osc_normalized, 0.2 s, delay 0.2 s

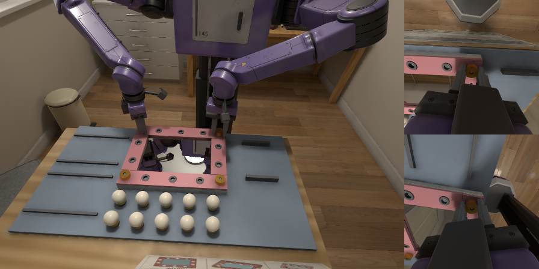R 382 -247 879, 0 0 -100, -91 -42 0, 27. L 365 29 881, 1 0 -100, 7 100 0, 27. Base. Camera 920 18 1398, -71 -6 -70, -11 99 3

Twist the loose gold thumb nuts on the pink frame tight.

[-0.003, 0.004, 0.000, 0.000, 0.000, 0.000, 0.10, 0.008, -0.003, 0.000, 0.000, 0.000, 0.000, 0.10, 0.000, 0.000, 0.000]
